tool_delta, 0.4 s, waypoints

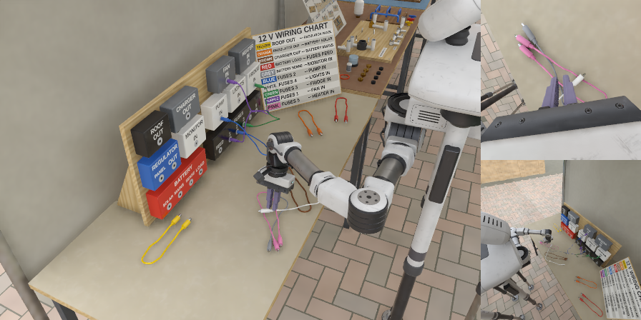R 59 984 1030, -12 97 -20, -85 0 53, 10. Base. Camera 1051, -3 61 79, 100 4 0

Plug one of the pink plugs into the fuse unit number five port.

R528466523513502447500 B500500500
